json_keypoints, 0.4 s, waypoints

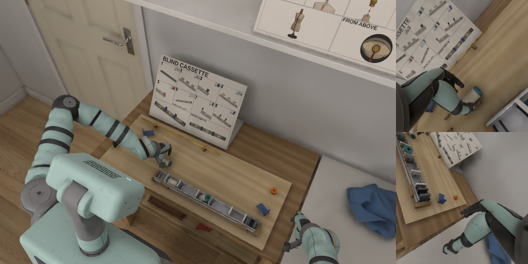R 442 -428 142, 0 -1 -100, 91 42 0, 74, tips 13 -4 104, 17 81 107, 3 83 105. L 520 138 48, -1 0 -100, -100 0 1, 26, tips 12 -13 104, 13 -66 105, 5 -37 62. Base. Camera -39 -340 1128, 54 31 -78, 50 -87 0
{"right": {"points": [442.0, -426.9, 261.7, 399.1, -447.2, 141.9, 484.2, -408.0, 141.5], "thumb": [12.7, -4.4, 104.4], "index": [17.4, 80.8, 106.7], "middle": [3.3, 82.8, 105.1]}, "left": {"points": [521.0, 137.8, 167.6, 497.0, 137.7, 47.8, 542.9, 137.6, 47.4], "thumb": [12.4, -12.6, 104.1], "index": [12.7, -65.7, 105.1], "middle": [5.2, -36.5, 62.3]}, "base": [0.0, 0.0, 0.000]}

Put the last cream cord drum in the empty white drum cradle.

{"right": {"points": [442.0, -426.5, 261.9, 399.0, -446.8, 142.1, 484.3, -407.5, 141.6], "thumb": [12.6, -4.8, 104.4], "index": [17.6, 84.3, 104.8], "middle": [3.4, 83.0, 105.1]}, "left": {"points": [519.2, 137.8, 155.3, 496.1, 137.8, 35.3, 542.2, 137.6, 35.3], "thumb": [12.4, -12.7, 104.1], "index": [12.7, -65.8, 105.0], "middle": [5.2, -36.2, 61.9]}, "base": [0.0, -0.2, 0.000]}
